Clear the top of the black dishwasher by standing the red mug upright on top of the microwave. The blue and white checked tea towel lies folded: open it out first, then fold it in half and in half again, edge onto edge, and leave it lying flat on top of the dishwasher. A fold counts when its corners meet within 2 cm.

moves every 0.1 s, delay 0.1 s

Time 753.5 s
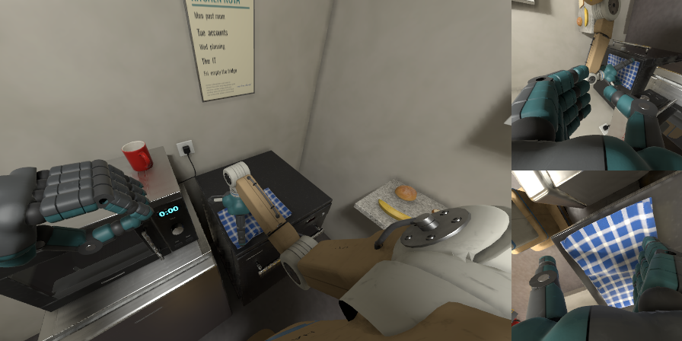C539 R480663364500600501485499599156t500403680i543593683m514593683r486593683l457593683e531619300 L438566301568551553463586465026t500527680i543476683m514476683r486476683l457476683e381598219 E469539

R495498500500492500500
hold
R501498499500500500500
hold
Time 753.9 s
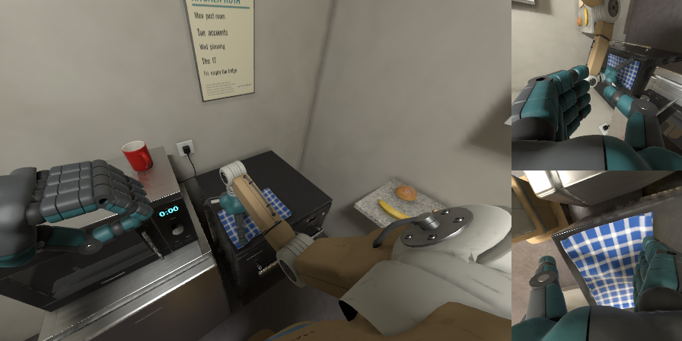C539 R478663364500600500474500597156t500403680i543593683m514593683r486593683l457593683e528618301 L438566301568551553463586465026t500527680i543476683m514476683r486476683l457476683e381598219 E469539

R503498500500501500500t500503500i500497500m500497500r500497500l500497500
R509499502500508500500t500503502i500498501m500498501r500498501l500498501
R514500504500515501500t500502500i500498500m500498500r500498500l500498500
R516502505500518501500t500502501i500499500m500499500r500499500l500499500
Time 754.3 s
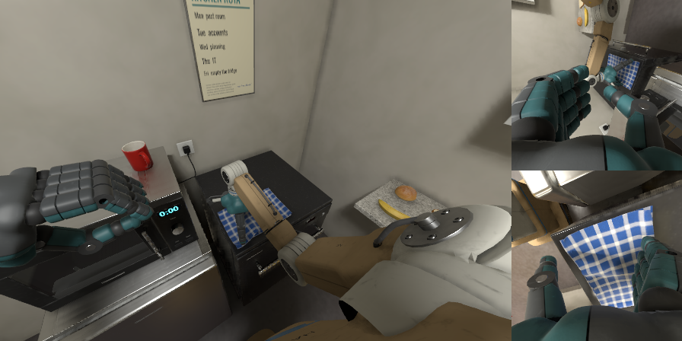C539 R480663365500600500482500598156t500405681i543591684m514591684r486591684l457591684e530618302 L438566301568551553463586465026t500527680i543476683m514476683r486476683l457476683e381598219 E469539

R516502505500518500500t500507503i500497501m500497501r500497501l500497501
R514504504500518500500t500500499i500500499m500500499r500500499l500500499
R512505503500518500500t500500499i500499500m500499500r500499500l500499500
R511506502500518501500t500503501i500498501m500498501r500498501l500498501
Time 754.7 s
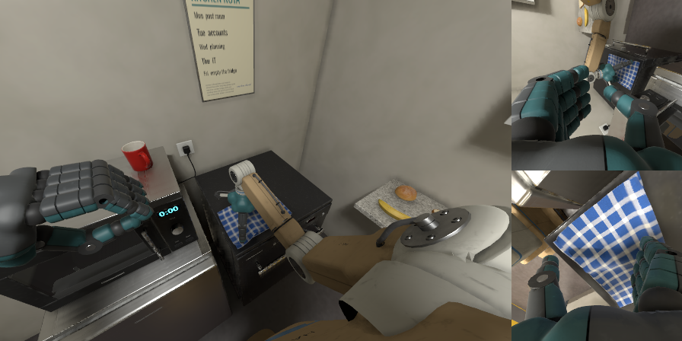C539 R486665367500600500509500600155t500409682i543590684m514590684r486590684l457590684e535618303 L438566301568551553463586465026t500527680i543476683m514476683r486476683l457476683e381598219 E469539

R509507502500519501500t500498498i500501500m500501500r500501500l500501500
R507508502500519500500
R505508501500517500500
R503508499500513500500
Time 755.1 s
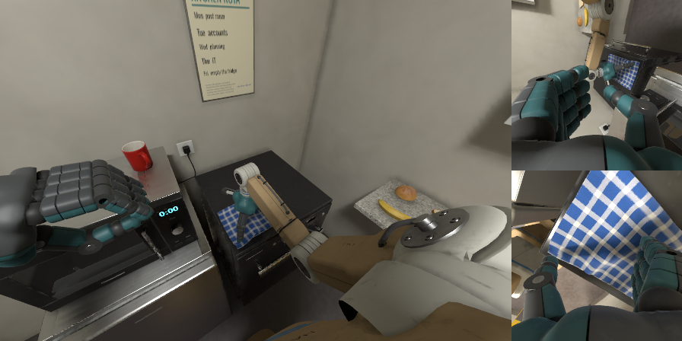C539 R489669368499600499537501593156t500408681i543590684m514590684r486590684l457590684e538619303 L438566301568551552463586465026t500527680i543476683m514476683r486476683l457476683e381598219 E469539

R501508499500509500500
R500507499
R501506499501501501500
R501506498
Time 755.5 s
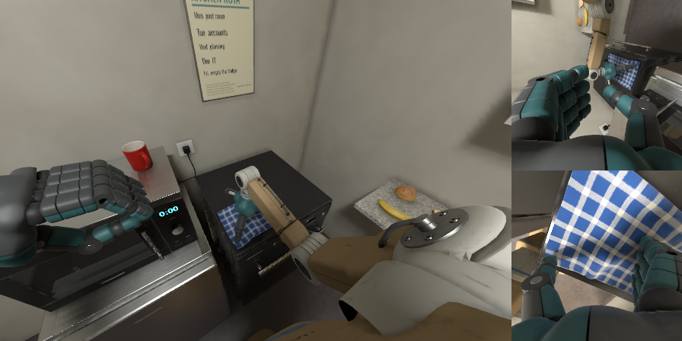C539 R489672368499600499547501588156t500407680i543590684m514590684r486590684l457590684e539619302 L438566301568551552463586465026t500527680i543476683m514476683r486476683l457476683e381598219 E469539

R501506498
R500506499500500500500
R501505500
R501502500
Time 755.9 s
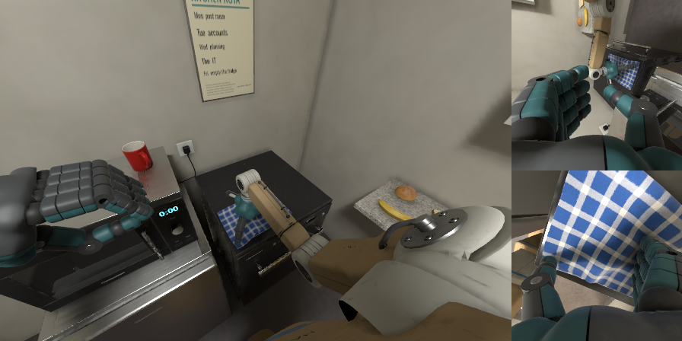C539 R489676368499600500547501588156t500407680i543590684m514590684r486590684l457590684e539620301 L438566301568551553463586465026t500527680i543476683m514476683r486476683l457476683e381598219 E469539

R501502499t500498500i500502500m500502500r500502500l500502500
R502502500
R502501501t500497501i500503500m500503500r500503500l500503500
R503501502
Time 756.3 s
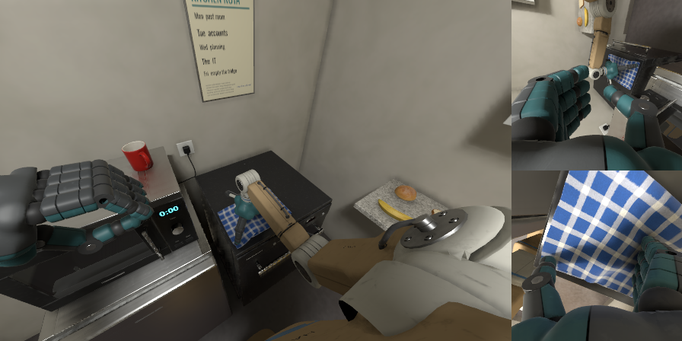C539 R489676369499600501547500588156t500405680i543592684m514592684r486592684l457592684e539620301 L438566301568551553463586465026t500527680i543476683m514476683r486476683l457476683e381598220 E469539

Rt500498500
R503502500i500501499m500501499r500501499l500501499
hold
hold
R502497499t500501501
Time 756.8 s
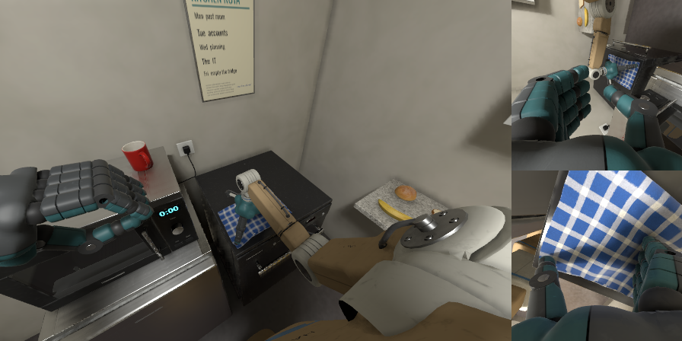C539 R489676369499600501547500588156t500402680i543593683m514593683r486593683l457593683e539619302 L438566301568551553463586465026t500527680i543476683m514476683r486476683l457476683e381598220 E469539

R502493499i500501500m500501500r500501500l500501500
R502490499500501500500
R502488498500503500500i500500501m500499500r500500501l500500501
R506487494500509500500
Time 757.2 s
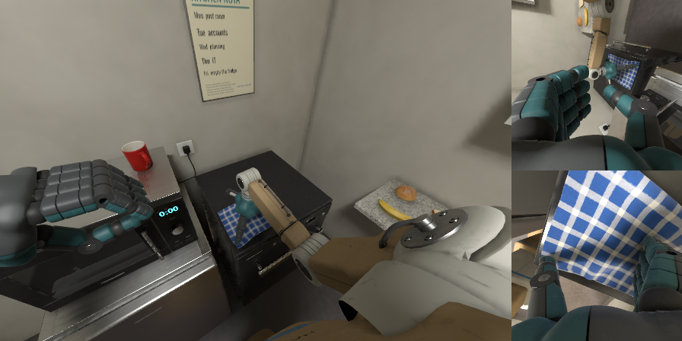C540 R490674369499600500548501588156t500403680i543594683m514594683r486594683l457594683e539619302 L438566301568551552463586465026t500527680i543476683m514476683r486476683l457476683e381598219 E469539

R511487490501514499500i500499500m500499500r500499500l500499500
R516489486502515499500r500499500l500499500
R519492483501514500500
R518495484500511500500
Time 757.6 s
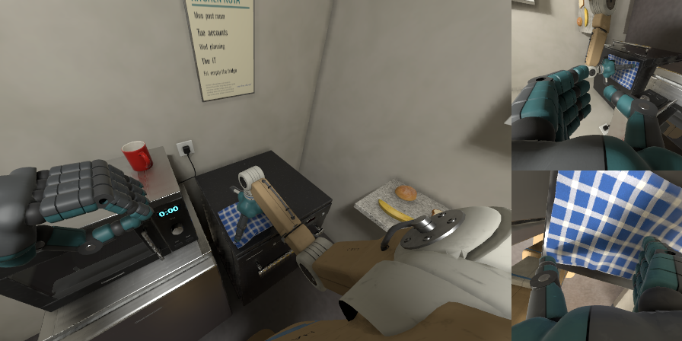C539 R494669366499600502562499578156t500404681i543593683m514593683r486593683l457593683e543621299 L438566301568551552463586465026t500527680i543476683m514476683r486476683l457476683e381598219 E469539

R513498488500507500500
R507499494500503499500
hold
hold
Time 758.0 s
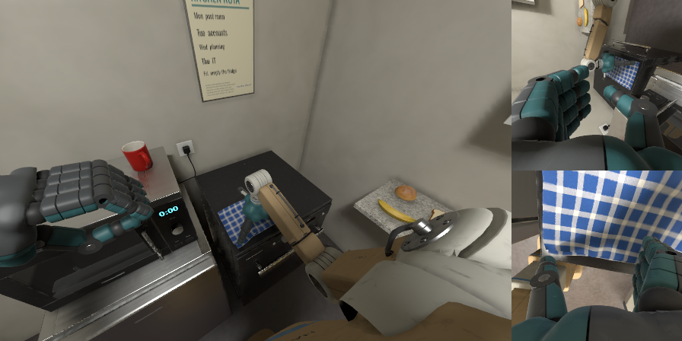C539 R499668361500600503571498570156t500404681i543593683m514593683r486593683l457593683e547623294 L438566301568551552463586465026t500527680i543476683m514476683r486476683l457476683e381598219 E469539

hold
R496496499500492500500
R491493500501485501500
R488492501501483501500
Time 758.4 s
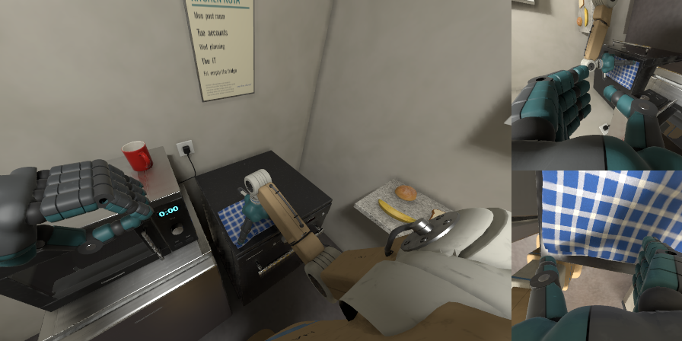C539 R499668361500600503568498573156t500404681i543593683m514593683r486593683l457593683e547623294 L438566301568551552463586465026t500527680i543476683m514476683r486476683l457476683e381598219 E469539

R487493501500482500500
R487494501500482500500
R488494501501482500500
R489495500501483500500
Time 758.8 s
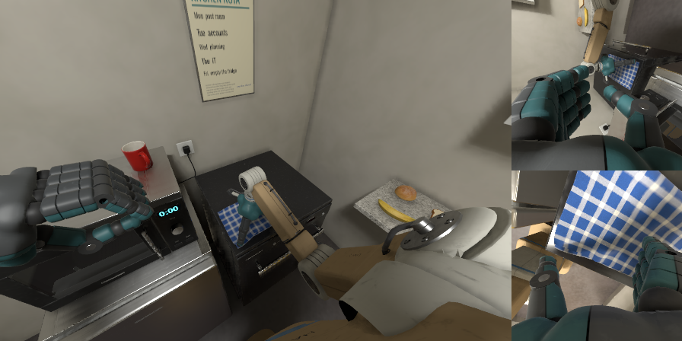C539 R493665362499600503546498589156t500404681i543593683m514593683r486593683l457593683e542622296 L438566301568551553463586465026t500527680i543476683m514476683r486476683l457476683e381598219 E469539

R488495501500483500500
R488496501499483500500
R488496501499483500500
R488496501499483499500
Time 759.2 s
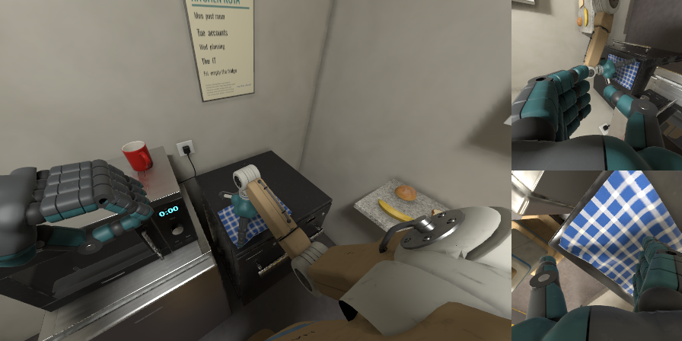C539 R488664363498600503521498598156t500404681i543593683m514593683r486593683l457593683e538621297 L438566301568551553463586465026t500527680i543476683m514476683r486476683l457476683e381598219 E469539

R488496502500482499500
R488497501500482499500
R488497501499483500500
R489497501499484500500
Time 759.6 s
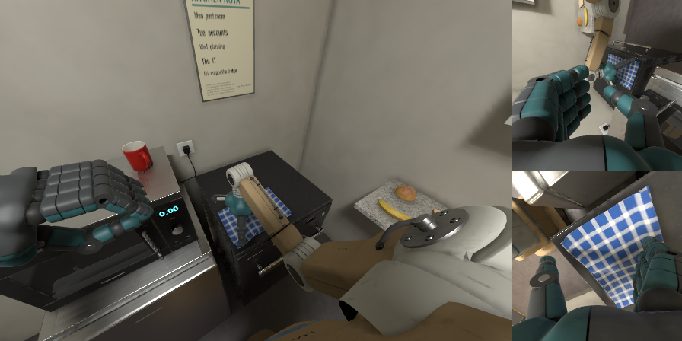C539 R482663363499600501494498600156t500404681i543593683m514593683r486593683l457593683e532619299 L438566301568551553463586465026t500527680i543476683m514476683r486476683l457476683e381598219 E469539

R490498501499486499500
R494498500500491499500
hold
hold
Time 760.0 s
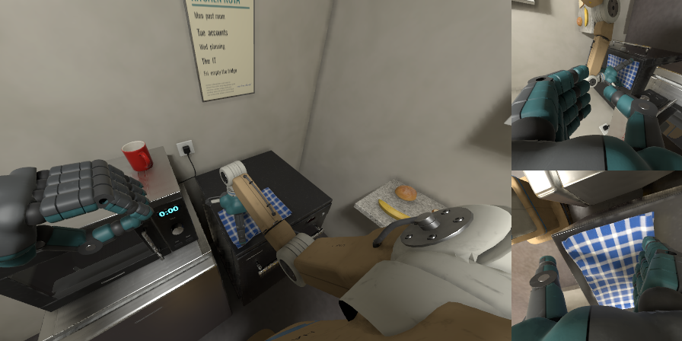C539 R478663364501600500474500597156t500404681i543593683m514593683r486593683l457593683e528618301 L438566301568551553463586465026t500527680i543476683m514476683r486476683l457476683e381598219 E469539

R502499499
hold
hold
R501500497500504501500t500505500i500494500m500494500r500494500l500494500
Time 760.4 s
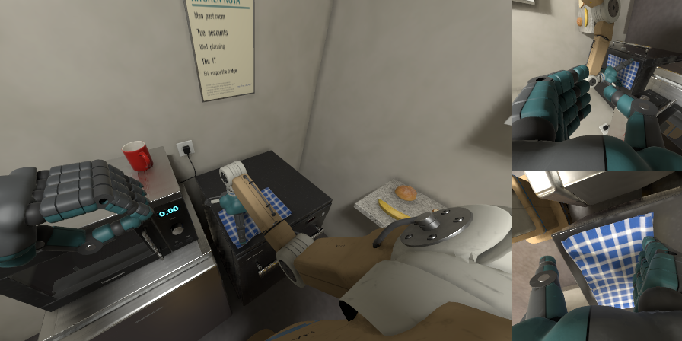C539 R478663364500600500474500597156t500404681i543593683m514593683r486593683l457593683e528618301 L438566301568551553463586465026t500527680i543476683m514476683r486476683l457476683e381598219 E469539

R502500495500507500500t500511500i500488500m500488500r500488500l500488500
R502501493500508500500t500511499i500488500m500488500r500488500l500488500
R502501493500507500500t500509499i500489500m500489500r500489500l500489500
R502501493500507500500t500509499i500489500m500489500r500489500l500489500
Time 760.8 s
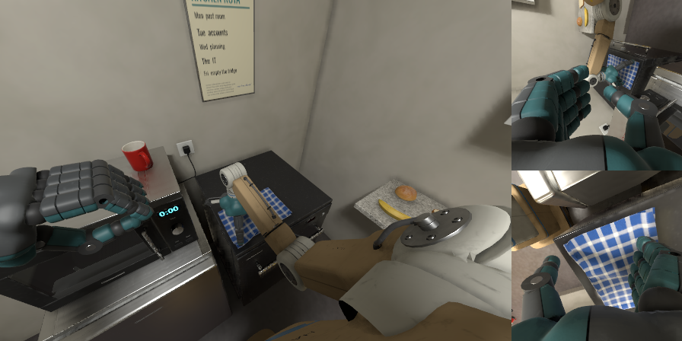C539 R478664362500600500484500599142t500414681i543581684m514581684r486581684l457581684e529619299 L438566301568551552463586465026t500527680i543476683m514476683r486476683l457476683e381598219 E469539

R502501494500508500500t500510499i500489500m500489500r500489500l500489500
R502501494501508500500t500510499i500489500m500489500r500489500l500489500
R502501493501508500500t500510500i500489500m500489500r500489500l500489500
R502500493500508500500t500511500i500489500m500489500r500489500l500489500
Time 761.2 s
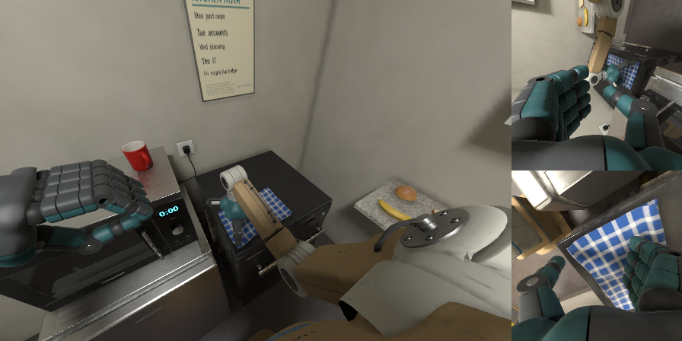C539 R479665360500600501495499600118t500424681i543568684m514568684r486568684l457568684e529620296 L438566301568551552463586465026t500527680i543476683m514476683r486476683l457476683e381598219 E469539

R502501494500507500500t500511500i500489500m500489500r500489500l500489500
R502501494500507500500t500511500i500489500m500489500r500489500l500489500
R502501493500508500500t500511500i500489500m500489500r500489500l500489500
R501501493500508500500t500511500i500488500m500488500r500488500l500488500
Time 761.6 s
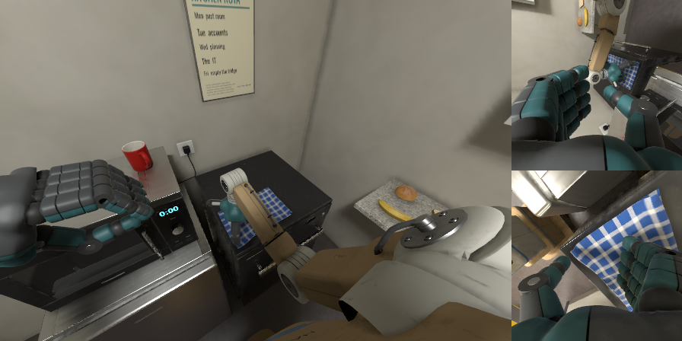C539 R479665357500600501507499600094t500435681i543555684m514555684r486555684l457555684e529621294 L438566301568551552463586465026t500527680i543476683m514476683r486476683l457476683e381598219 E469539

R501501494500508500500t500511500i500488500m500488500r500488500l500488500
R502501494500508500500t500511500i500488500m500488500r500488500l500488500
R503501494501508500500t500511500i500488500m500488500r500488500l500488500
R502501493501507500500t500511500i500487500m500487500r500487500l500487500
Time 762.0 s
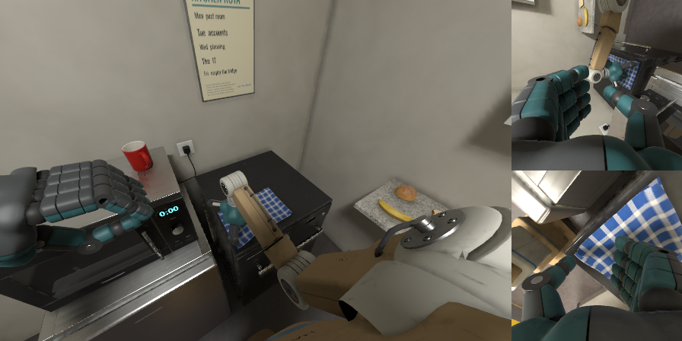C539 R479667355501600501519499598069t500447681i543541684m514541684r486541684l457541684e529622291 L438566301568551552463586465026t500527680i543476683m514476683r486476683l457476683e381598219 E469539

R502500493500507500500t500512500i500487500m500487500r500487500l500487500
R502501494500508500500t500512500i500487500m500487500r500487500l500487500
R502501494500508500500t500513500i500494500m500494500r500494500l500494500
R502501494500508500500t500513500i500495500m500495500r500495500l500495500
